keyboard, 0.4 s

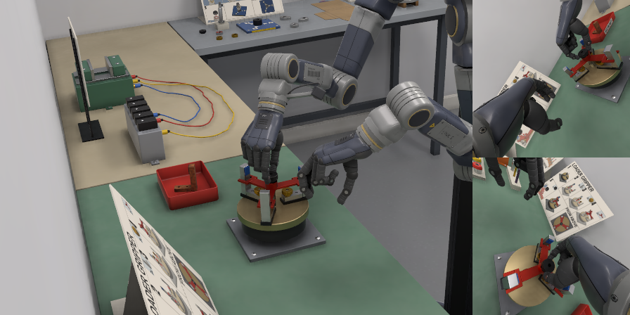R 22 668 1267, 0 100 0, -46 0 -89, 14, tips 12 26 125, 18 66 126, 6 45 70, -10 41 62, -21 41 56. L 125 632 1101, -23 97 -11, 95 20 -22, 46, tips 15 -16 125, 24 -77 125, 6 -77 125, -10 -40 66, -21 -39 59. Base. Camera 1673, -3 44 90, 100 8 0

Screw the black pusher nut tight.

R> z7 thumb -3 -15 1 index -1 16 1
